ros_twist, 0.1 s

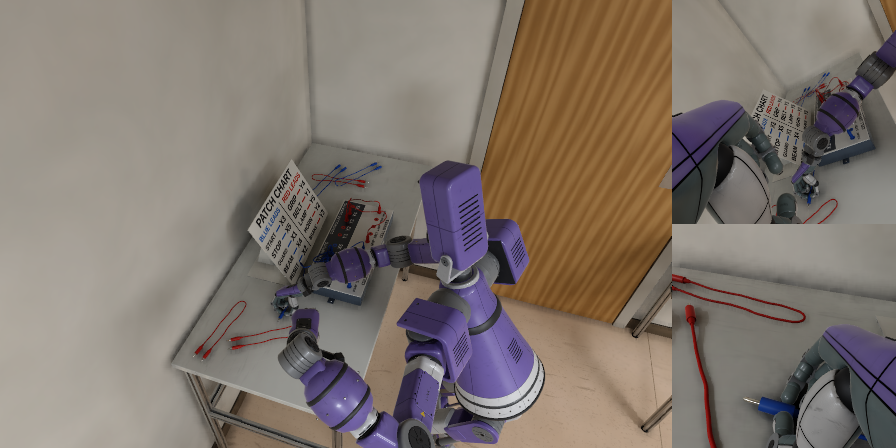R 606 177 -2, -8 44 -89, 98 19 0, 2, tips 18 34 106, 19 58 108, 6 43 74, -10 40 66. L 288 380 418, 16 -21 -96, -58 77 -27, 11, tips 18 -29 107, 17 -65 108, 6 -43 74, -10 -40 66. Base. Camera -165 882 1466, 43 -57 -70, -80 -59 -1

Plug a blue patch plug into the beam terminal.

right_twist: {linear: {x: 0.000, y: 0.000, z: 0.000}, angular: {x: 0.00, y: 0.00, z: 0.00}}
right_gripper: {position: 0.000}
right_thumb: {thumb_x: 0.000, thumb_y: -0.001, thumb_z: -0.010}
right_index: {index_x: 0.000, index_y: 0.000, index_z: 0.000}
right_middle: {middle_x: 0.000, middle_y: 0.000, middle_z: 0.000}
right_ring: {ring_x: 0.000, ring_y: 0.000, ring_z: 0.000}
left_twist: {linear: {x: 0.000, y: 0.000, z: 0.000}, angular: {x: 0.00, y: 0.00, z: 0.00}}
left_gripper: {position: 0.011}
left_thumb: {thumb_x: 0.000, thumb_y: 0.000, thumb_z: 0.000}
left_index: {index_x: 0.000, index_y: 0.000, index_z: 0.000}
left_middle: {middle_x: 0.000, middle_y: 0.000, middle_z: 0.000}
left_ring: {ring_x: 0.000, ring_y: 0.000, ring_z: 0.000}
cmd_vel: {linear: {x: 0.000, y: 0.000}, angular: {z: 0.00}}
